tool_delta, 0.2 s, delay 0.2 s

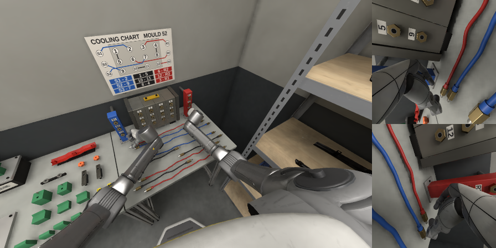R 84 673 708, 48 76 43, -61 -6 79, 14, tips 16 29 122, 18 73 123, 7 47 80, -11 44 71. L -355 677 464, -59 76 -27, 44 2 -90, 15, tips 16 -29 123, 18 -72 123, 7 -47 80, -11 -44 72. Base. Camera 710, 0 73 69, 100 0 0

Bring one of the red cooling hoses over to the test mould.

R500500500500500500501t500500500i500500500m500500500r500500500 L495503510497500498501t500500500i500500500m500500500r500500500 B500500500
